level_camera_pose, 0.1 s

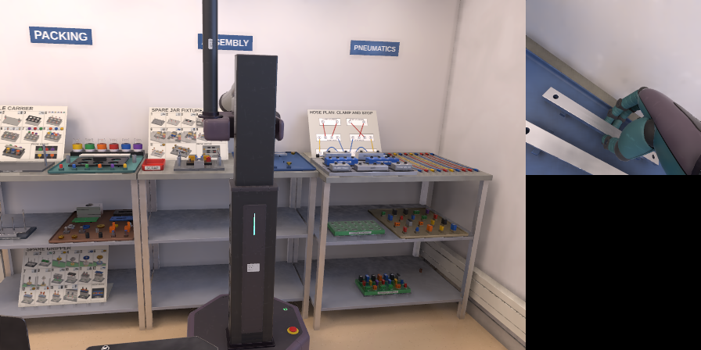R 31 448 2252, -1 100 0, -15 0 99, 13, tips 15 31 124, 24 59 125, 7 59 125, -10 41 57, -21 40 52. Base. Camera 472, 1 25 97, 100 -3 0
R508612813499600500485500599013t500500500i500500500m500500500r500500500l500500500 B500500500

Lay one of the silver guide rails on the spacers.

R508609813499600500485500599000t502517494i498491497m499493496r499501499
